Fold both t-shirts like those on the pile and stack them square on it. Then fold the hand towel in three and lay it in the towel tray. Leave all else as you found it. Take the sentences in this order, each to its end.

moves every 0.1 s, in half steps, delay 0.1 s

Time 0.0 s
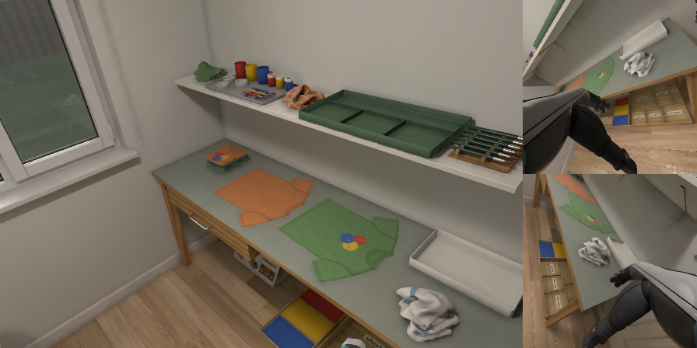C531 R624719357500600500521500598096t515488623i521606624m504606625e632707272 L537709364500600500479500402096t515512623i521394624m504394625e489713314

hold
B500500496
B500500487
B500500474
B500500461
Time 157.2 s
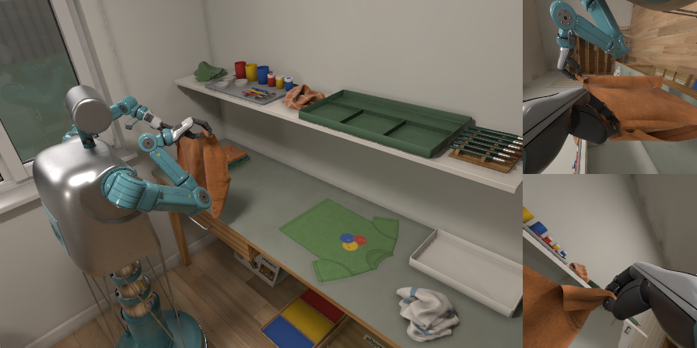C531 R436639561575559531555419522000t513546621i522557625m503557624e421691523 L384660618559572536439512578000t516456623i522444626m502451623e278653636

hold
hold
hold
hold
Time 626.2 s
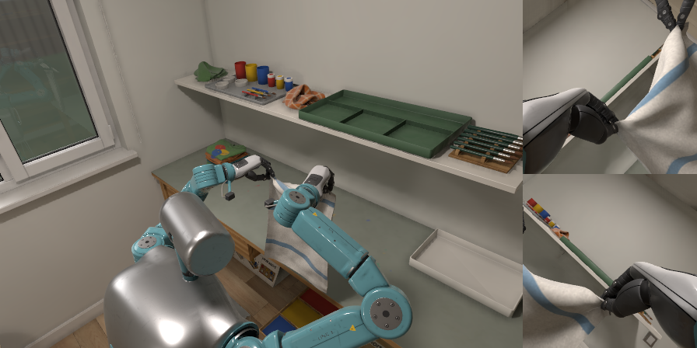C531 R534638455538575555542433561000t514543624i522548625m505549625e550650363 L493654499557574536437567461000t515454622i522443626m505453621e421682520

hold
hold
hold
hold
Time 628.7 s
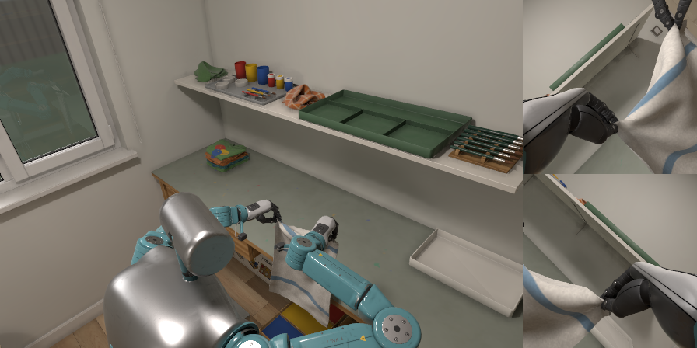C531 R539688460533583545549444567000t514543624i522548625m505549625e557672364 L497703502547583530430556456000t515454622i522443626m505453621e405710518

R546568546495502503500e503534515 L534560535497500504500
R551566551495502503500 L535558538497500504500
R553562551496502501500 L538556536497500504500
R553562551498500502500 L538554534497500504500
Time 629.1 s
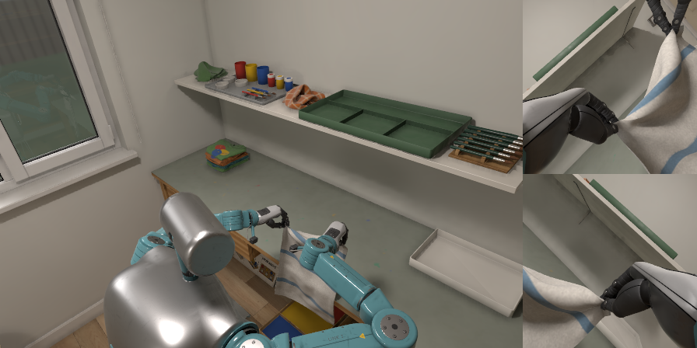C531 R549703469532585542552448568000t514543624i522548625m505549625e557679367 L504716509544585528428552454000t515454622i522443626m505453621e404715516

R552562545497500504500 L536552534497500504500
R548560538497502504500e496524522 L535550531
R542558535498502502500e495520524 L531550529497500504500
R536560534498502502500 L530548526
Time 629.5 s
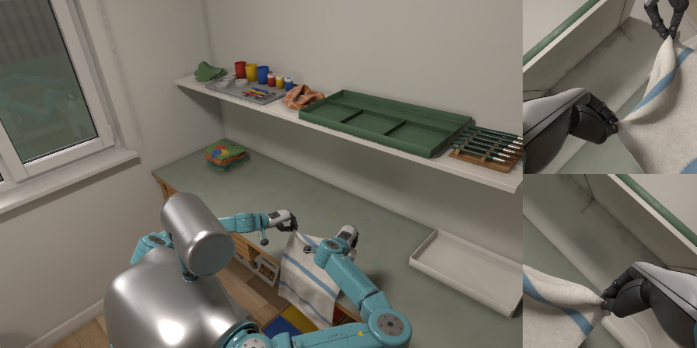C531 R560716478530587539554451569000t514543624i522548625m505549625e556685372 L512727516542587527427550453000t515454622i522443626m505453621e406718514

R536560534497502504500 L530546524497500504500
R534558533498502502500 L530546524
R535556531498502502500 L528546526500500502500e516506493
R534554533496502501500 L525546527499500504500
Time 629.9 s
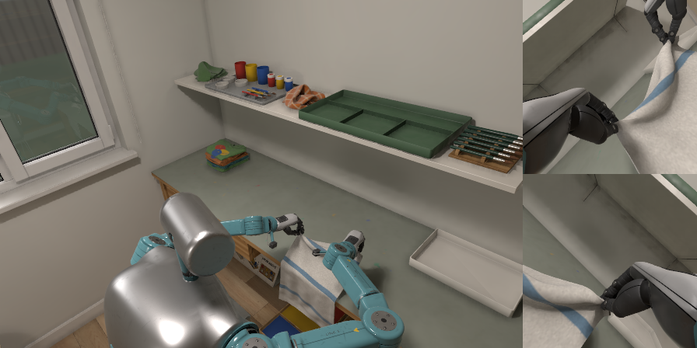C531 R567729485529588537555453569000t514543624i522548625m505549625e555691378 L518737521540588525426547453000t515454622i522443626m505453621e409721512

R536552534 L527540528497500504500
R534554533497502504500 L531538527497500504500
R535552531497502504500e482516539 L531538529
R533548531498502502500 L529538528498500502500
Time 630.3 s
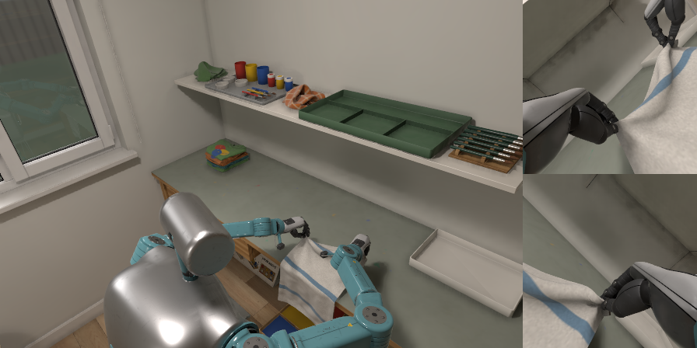C531 R575740492527590534557456569000t514543624i522548625m505549625e552697385 L524746527537590524424544452000t515454622i522443626m505453621e414722510

R530538526498500502500 L522530523498500502500
R523530517498500502500 L518520514500500502500
R515514509 L509510508500500502500
hold
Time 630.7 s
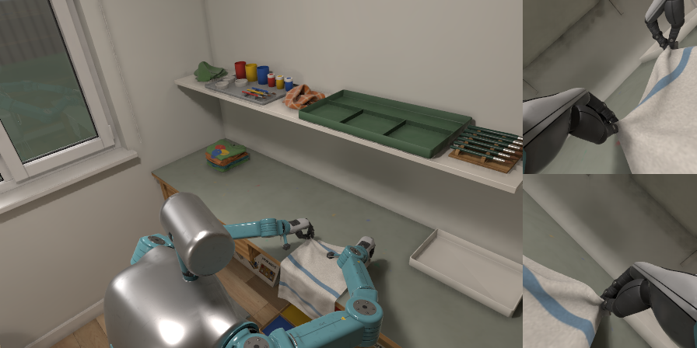C531 R580748497527591532558458570000t514543624i522548625m505549625e548699392 L528752531536591523424542451000t515454622i522443626m505453621e419723509

R500500500
hold
hold
hold
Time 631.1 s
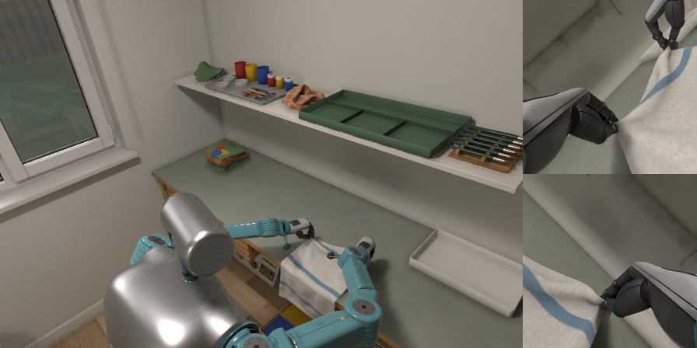C531 R581748497527591533558458570000t514543624i522548625m505549625e547700393 L528752532536591522423542451000t515454622i522443626m505453621e419723509

hold
hold
hold
hold
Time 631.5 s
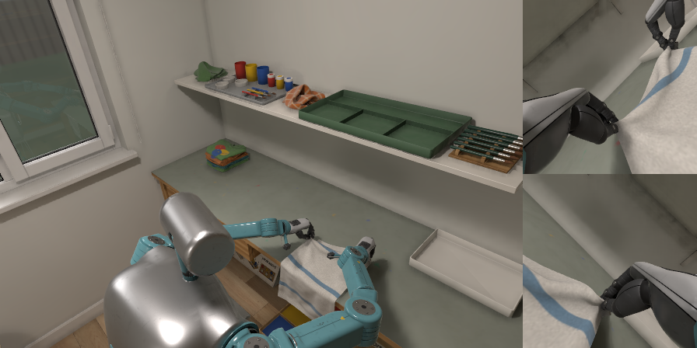C531 R581748497527591533558458570000t514543624i522548625m505549625e547700393 L528752532536591522423542451000t515454622i522443626m505453621e419723509

hold
hold
hold
hold
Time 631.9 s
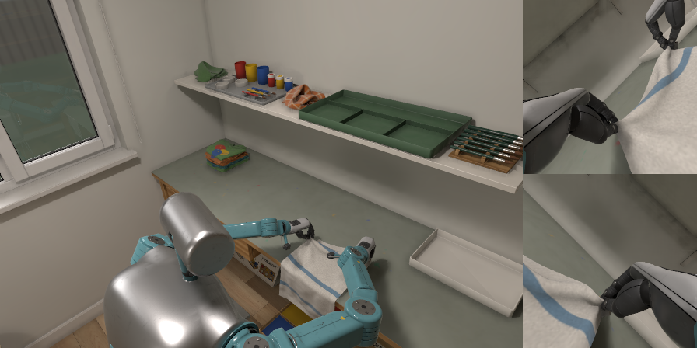C531 R581748497527591533558458570000t514543624i522548625m505549625e547700393 L528752532536591522423542451000t515454622i522443626m505453621e419723509

hold
hold
hold
hold
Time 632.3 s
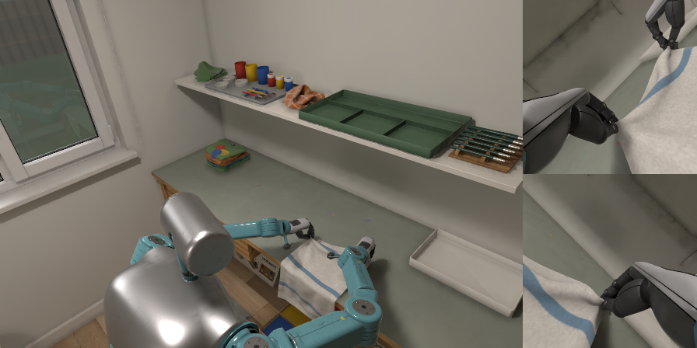C531 R581748497527591533558458570000t514543624i522548625m505549625e547700393 L528752532536591522424542451000t515454622i522443626m505453621e419723509

hold
hold
hold
hold
hold
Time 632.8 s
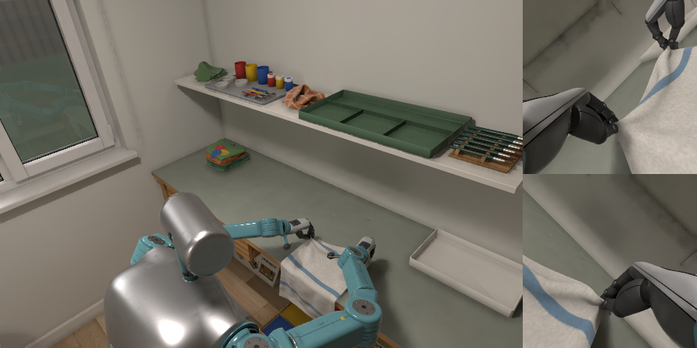C531 R581748497527591533558458570000t514543624i522548625m505549625e547700393 L528752532536591522424542451000t515454622i522443626m505453621e419723509

hold
B502500500
B503500500
B503500500
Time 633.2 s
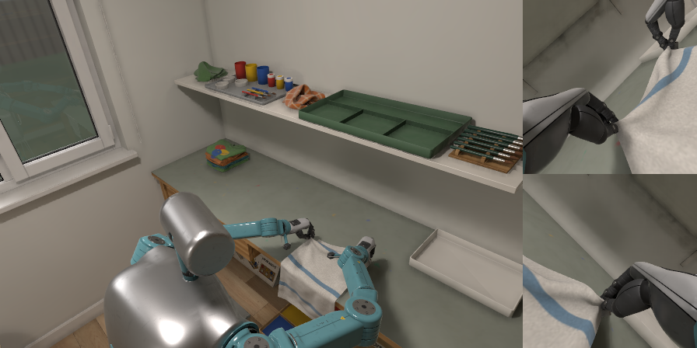C531 R581748497527591533558458570000t514543624i522548625m505549625e548700393 L529752532536591522424542451000t515454622i522443626m505453621e420723509

B504500500
B506500500
B507500500
B507499500
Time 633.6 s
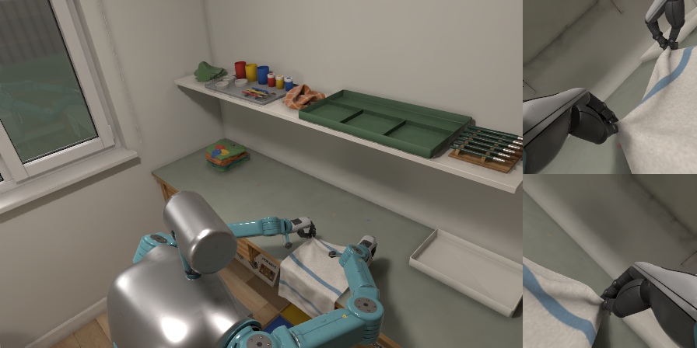C531 R583748499527591533558458570000t514543624i522548625m505549625e549700394 L530752533536591522424542451000t515454622i522443626m505453621e421723510

B508499500
B509500500
B510500500
B511500500
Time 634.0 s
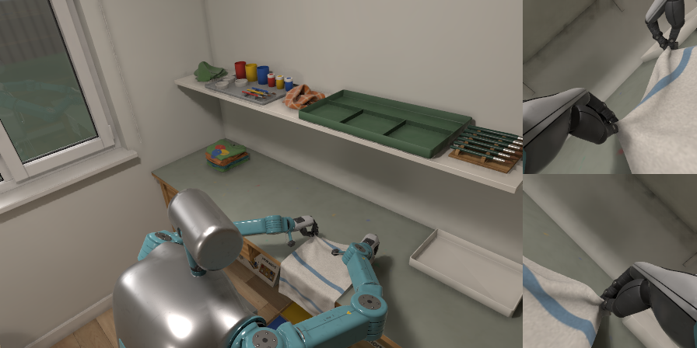C531 R586748501527591533558458570000t514543624i522548625m505549625e552700397 L533752536536591522423542451000t515454622i522443626m505453621e424723513

B512500500
B512500500
B513500500
B514500500
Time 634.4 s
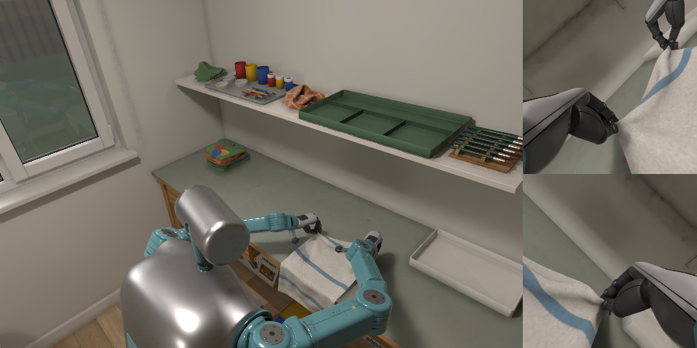C531 R589748505527591533558458570000t514543624i522548625m505549625e556700400 L537752539536591522423542451000t515454622i522443626m505453621e428723516

B514500500
B514500500
B515500500
B516500500
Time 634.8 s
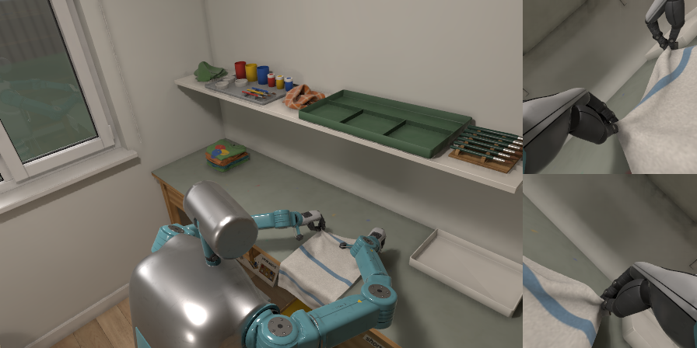C531 R593748509527591533558458570000t514543624i522548625m505549625e560700404 L541752543536591522423542451000t515454622i522443626m505453621e432723520

B516500500
B516500500
B517500499
B517500499
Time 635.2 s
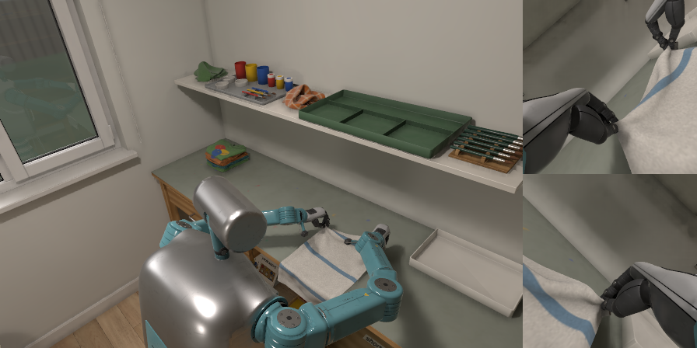C531 R599748514527591533558458570000t514543624i522548625m505549625e565700409 L547752548536591522423542451000t515454622i522443626m505453621e437723525

B517499500
B517499500
B516500500
B516500500
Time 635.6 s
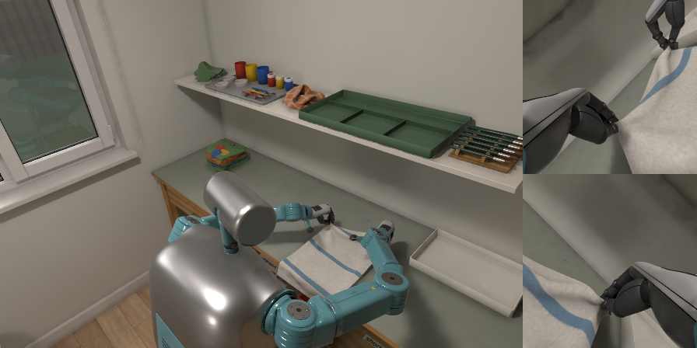C531 R605748519527591533558458570000t514543624i522548625m505549625e571700414 L553752553536591522423542451000t515454622i522443626m505453621e443723530

B517500500
B517500500
B516500500
B515500500
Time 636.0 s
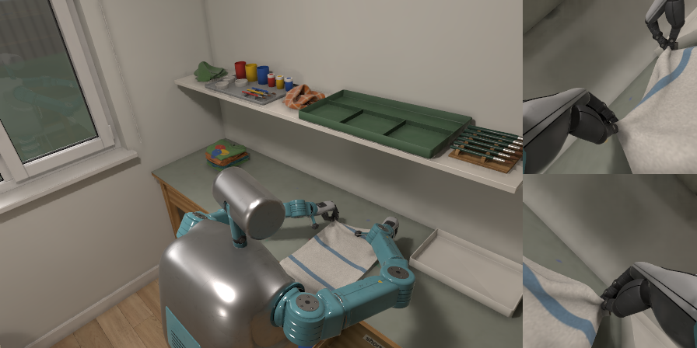C531 R611748524527591532558458570000t514543624i522548625m505549625e577700419 L559752558536591522423542451000t515454622i522443626m505453621e449723535

B515500500
B515500500
B515500500
B514500500
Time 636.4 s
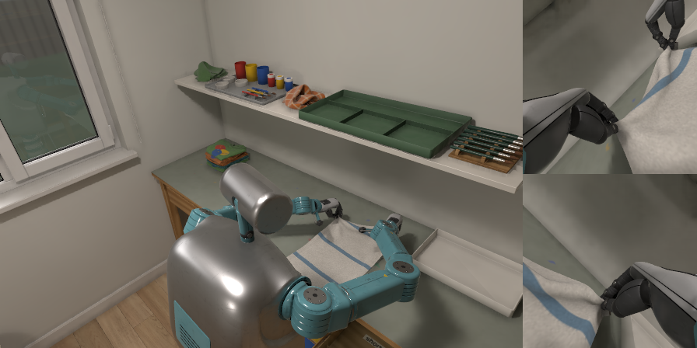C531 R616748528527591532558458570000t514543624i522548625m505549625e582700424 L564752563536591522423542451000t515454622i522443626m505453621e454723540

B513500500
B512500500
B512500500
B511500500
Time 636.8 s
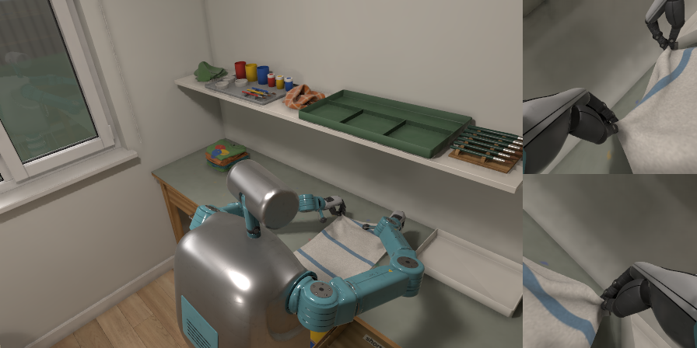C531 R620748532527591533558458570000t514543624i522548625m505549625e586700428 L568752567536591522423542451000t515454622i522443626m505453621e458723544

B510500500
B509499500
B509499500
B508500500
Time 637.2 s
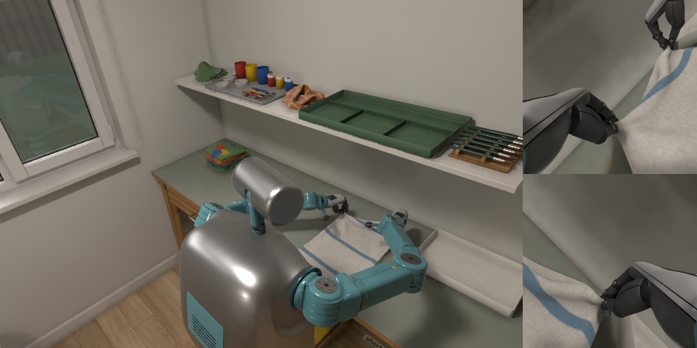C531 R623748535527591532558458570000t514543624i522548625m505549625e590700431 L571752570536591522423542451000t515454622i522443626m505453621e462723547

B507500500
B506500500
B505500500
B503500500
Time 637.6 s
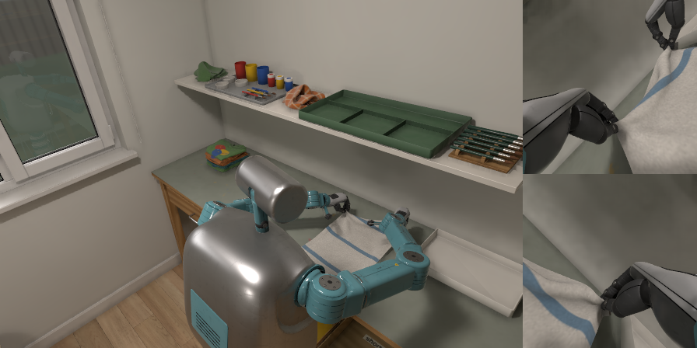C531 R626748537527591533558458570000t514543624i522548625m505549625e592700433 L573752572536591522423542451000t515454622i522443626m505453621e464723549

B502500500
B502500500
hold
hold
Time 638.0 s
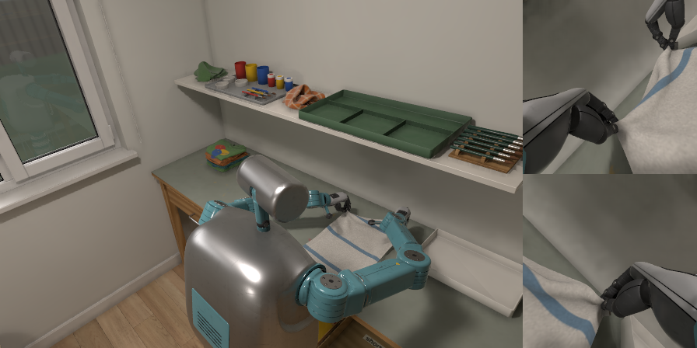C531 R626748538527591533558458570000t514543624i522548625m505549625e593700433 L574752572536591522423542451000t515454622i522443626m505453621e465723550

hold
R502502502 L500506500498500502500
R505508505498502502500 L502514502497498506500
R507512505 L504522503494498509500
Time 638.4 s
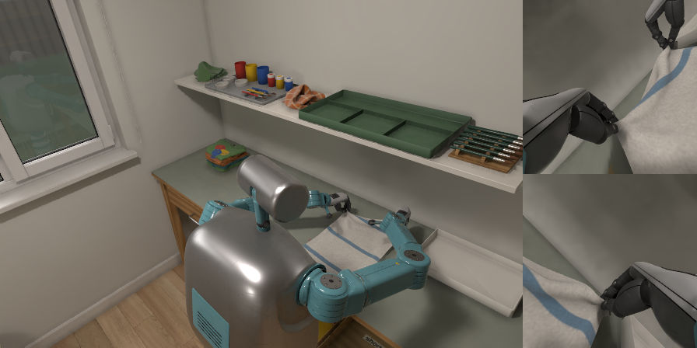C531 R627748538527591533558458570000t514543624i522548625m505549625e593700434 L574753572535591522423542451000t515454622i522443626m505453621e465723550

R509512506498502502500 L505526505494498509500
R509514508497504504500 L507526504494498511500
R508512510 L507522504494498511500
R507510507498502502500 L507516505494498511500
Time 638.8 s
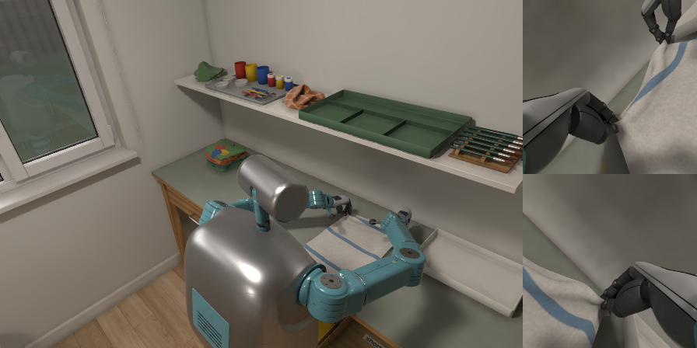C531 R628751540526592530560460569000t514543624i522548625m505549625e591701437 L575758573528594518421533448000t515454622i522443626m505453621e469722549

R504508503496502501500 L505512505492498511500t505469481
R502504500498502502500 L503506505494498509500t504477488i497524489m500501499
L503502505497500506500t501494498i498511496m499495503
L506502503497500504500t500513502i499496499m499487504
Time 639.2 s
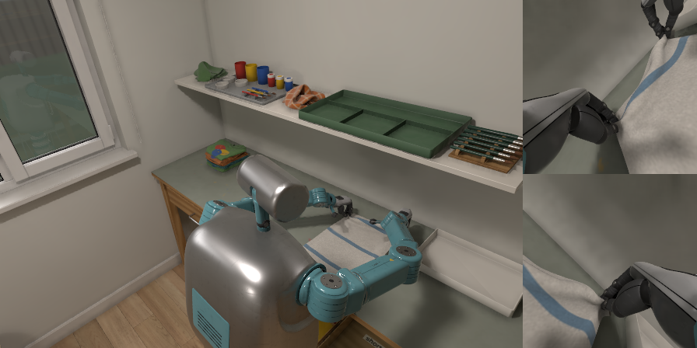C531 R629753540525593529561462569000t514543624i522548625m505549625e589701439 L576760574521597514420525446000t515454622i523442626m505453621e473720548

L503502505497500504500t500510502i499501499m499490504
L505502505t500517502i499496498m499485503
L505500505498500502500t501510502i499499499m499491502
L506500503497500504500t501514501i499493500m500489501
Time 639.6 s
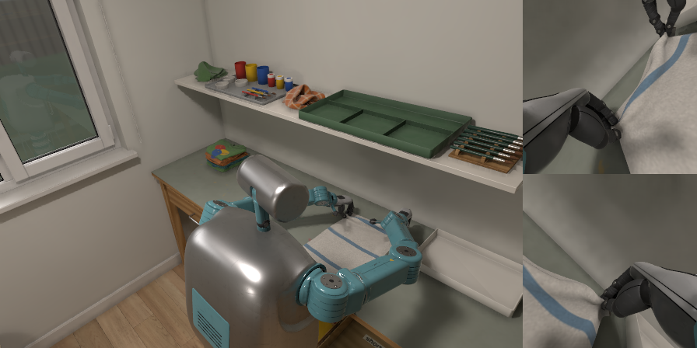C531 R629753540525593529562462569000t514543624i522548625m505549625e589701439 L577761575519597513419523445009t515465624i521441625m504441625e475719548

L505500505t501518500i500489501m500491500
L505496505500500500500t500517499i500491500
L505488505502500498500t500513499
L506476503503500496500
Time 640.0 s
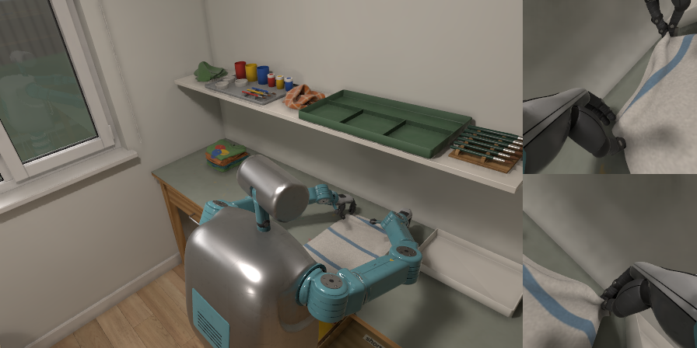C531 R629753540525593529562462569000t514543624i522548625m505549625e589701439 L578760576518598512419521445039t515483624i521429625m504429625e477718548

L507466504t500501500
L506466503t500493501m500501500
L504474501500500498500t500491501
L502486500
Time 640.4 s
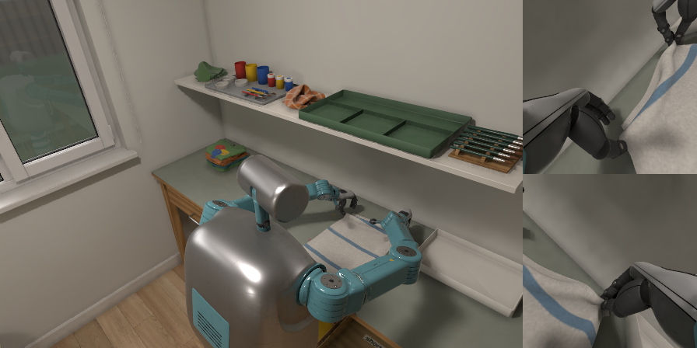C531 R629753540525593529562462569000t514543624i522548625m505549625e589701439 L579754576519597513419523445042t515485624i521429625m504428625e478716549

hold
hold
hold
L511500504503498496500m500501500
L523500507505498495500t500493499i500504500m500503499
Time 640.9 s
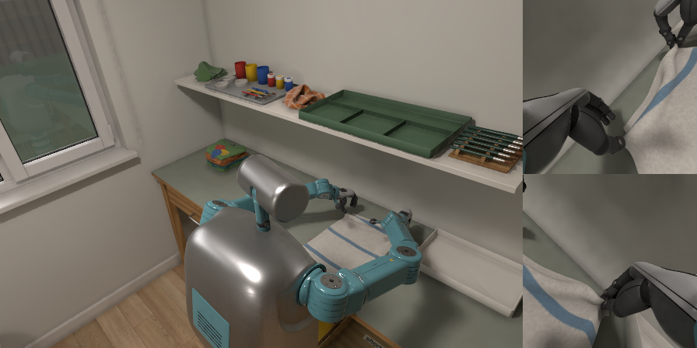C531 R629753540525593529562462569000t514543624i522548625m505549625e589701439 L579752576520597513420524445034t516478624i521429625m504429625e478716549

L533500510508498491500t500498500i500501500m500502500
L537500511510496490500t500496500i500504500m500505500
L531500510511494488500t499497500i500504500
L522500504509496487500
